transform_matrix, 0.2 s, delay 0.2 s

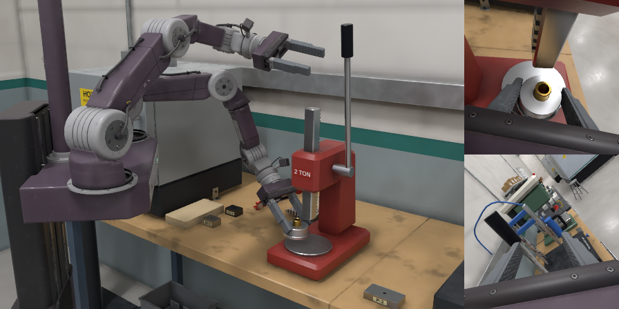R 561 38 591, 79 -59 -18, -59 -65 -47, 70. L 552 124 108, 40 -65 -65, -85 -53 1, 67. Camera 255 -1234 723, 8 96 -28, 100 -8 -1
right matrix: -0.163 -0.591 0.790 0.561 -0.479 -0.652 -0.587 0.038 0.863 -0.474 -0.177 0.591; gripper: 0.070
left matrix: 0.349 -0.846 0.402 0.552 -0.545 -0.533 -0.648 0.124 0.762 0.007 -0.647 0.108; gripper: 0.067

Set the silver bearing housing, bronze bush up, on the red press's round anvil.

right matrix: -0.149 -0.520 0.841 0.591 -0.213 -0.814 -0.540 0.055 0.966 -0.260 0.010 0.617
left matrix: 0.324 -0.864 0.385 0.576 -0.553 -0.503 -0.664 0.100 0.768 0.003 -0.641 0.100; gripper: 0.057
